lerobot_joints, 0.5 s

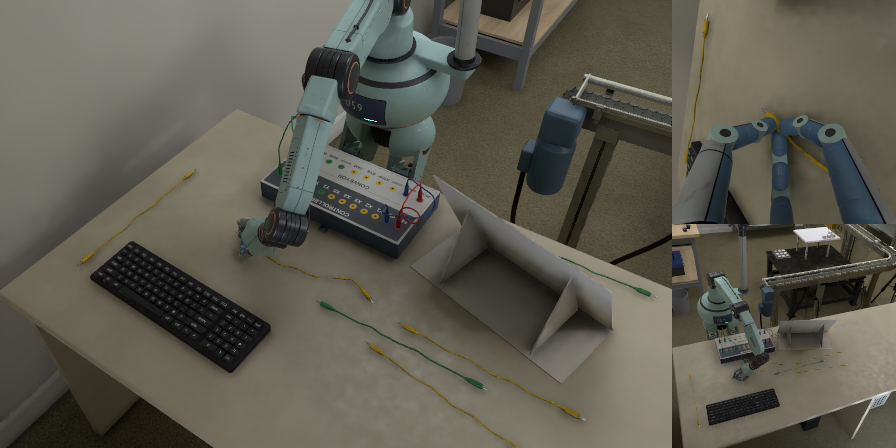R joints -13 83 44 140 -75 137, 586 -13 7, -17 -66 -73, 17 71 -68, 8, tips 0 -19 147, 10 -3 142, -7 -2 141. Torso joints 311. Base. Camera 1336 759 1147, -58 -39 -71, -56 83 0
{"j1.pos": -13.0, "j2.pos": 83.3, "j3.pos": 43.8, "j4.pos": 140.2, "j5.pos": -75.4, "j6.pos": 136.7, "grip.pos": 6, "thumb_x.pos": 0.0, "thumb_y.pos": -19.2, "thumb_z.pos": 146.7, "index_x.pos": 9.7, "index_y.pos": -3.1, "index_z.pos": 141.7, "middle_x.pos": -6.7, "middle_y.pos": -2.4, "middle_z.pos": 140.7, "t1.pos": 311.4, "forward.pos": 0.0, "left.pos": 0.0, "turn_left.pos": 0.0}

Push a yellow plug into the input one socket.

{"j1.pos": -16.1, "j2.pos": 76.6, "j3.pos": 56.7, "j4.pos": 135.0, "j5.pos": -72.5, "j6.pos": 134.7, "grip.pos": 5, "thumb_x.pos": 0.0, "thumb_y.pos": -16.2, "thumb_z.pos": 146.8, "index_x.pos": -7.2, "index_y.pos": -4.1, "index_z.pos": 131.9, "middle_x.pos": 10.3, "middle_y.pos": -4.4, "middle_z.pos": 129.7, "t1.pos": 311.2, "forward.pos": 0.0, "left.pos": 0.0, "turn_left.pos": 0.0}
